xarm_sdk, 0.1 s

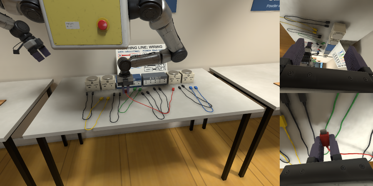R 184 -96 815, 0 0 -100, 20 -98 0, 17. L 223 385 1029, 8 -46 -88, 99 17 0, 94. Base. Camera -706 -210 1270, 88 3 -47, 2 -100 -2
right.set_servo_cartesian([184.3, -95.7, 815.2, -179.9, 0.1, 11.5])
right.set_gripper_position(151)
left.set_servo_cartesian([222.5, 384.8, 1029.2, 179.9, 28.0, 99.7])
left.set_gripper_position(850)
base.move(0.0, 0.0, 0.0)

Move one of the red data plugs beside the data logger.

right.set_servo_cartesian([219.7, -88.7, 801.9, -180.1, 0.1, 11.0])
right.set_gripper_position(0)
left.set_servo_cartesian([222.7, 384.1, 1029.4, 179.9, 28.1, 99.7])
